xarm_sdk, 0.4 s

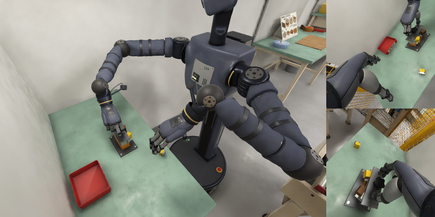R 563 -95 119, 0 -1 -100, 12 99 -1, 55, tips 15 12 125, 24 82 125, 7 82 126, -10 40 66, -21 39 60. L 472 200 263, 0 0 -100, -91 42 0, 96, tips 15 12 123, 21 -106 124, 4 -106 125, -13 -107 122, -28 -104 102. Base. Camera 688 466 737, -43 -60 -68, -81 59 -1
right.set_servo_cartesian([562.7, -94.9, 118.8, -179.4, 0.2, 173.2])
right.set_gripper_position(486)
right.move_thumb(15.0, 11.7, 124.7)
right.move_index(24.1, 81.5, 125.0)
right.move_middle(6.7, 81.8, 125.7)
right.move_ring(-10.0, 40.0, 66.1)
right.move_little(-21.2, 39.2, 59.6)
left.set_servo_cartesian([472.5, 200.0, 262.5, -179.8, -0.1, -114.8])
left.set_gripper_position(850)
left.move_thumb(15.1, 12.0, 123.1)
left.move_index(21.1, -105.7, 124.2)
left.move_middle(4.0, -106.2, 125.3)
left.move_ring(-12.5, -106.9, 121.5)
left.move_little(-28.1, -104.4, 102.2)
base.move(0.0, 0.0, 0.0)

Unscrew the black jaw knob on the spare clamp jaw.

right.set_servo_cartesian([562.3, -92.8, 119.6, -180.1, 0.0, 142.0])
right.move_thumb(15.3, 11.1, 123.8)
right.move_ring(-10.0, 40.0, 66.2)
right.move_little(-20.6, 38.5, 59.8)
left.set_servo_cartesian([473.2, 201.0, 262.3, -179.8, -0.1, -114.8])
